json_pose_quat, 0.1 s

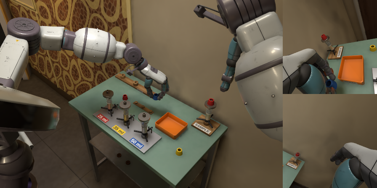R 678 -143 545, 0 0 -100, 100 0 0, 119, tips 21 -13 152, 30 130 154, 6 130 155. L 786 291 147, 0 0 -100, -69 72 0, 19, tips 21 -37 153, 34 -75 155, 9 -77 154. Base. Camera 120 -386 934, 50 59 -63, 75 -66 -2
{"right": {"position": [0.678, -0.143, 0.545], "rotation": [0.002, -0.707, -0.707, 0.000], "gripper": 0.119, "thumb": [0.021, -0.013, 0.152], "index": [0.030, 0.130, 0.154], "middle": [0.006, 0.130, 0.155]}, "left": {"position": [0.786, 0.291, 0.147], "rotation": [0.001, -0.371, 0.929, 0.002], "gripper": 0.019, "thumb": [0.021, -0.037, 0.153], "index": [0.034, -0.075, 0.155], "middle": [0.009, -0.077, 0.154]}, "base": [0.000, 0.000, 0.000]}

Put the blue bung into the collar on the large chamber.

{"right": {"position": [0.678, -0.143, 0.544], "rotation": [0.001, -0.707, -0.707, 0.000]}, "left": {"position": [0.744, 0.269, 0.173], "rotation": [-0.005, -0.408, 0.913, -0.001], "gripper": 0.004, "thumb": [0.023, -0.043, 0.152], "index": [0.033, -0.069, 0.153], "middle": [0.009, -0.075, 0.154]}}
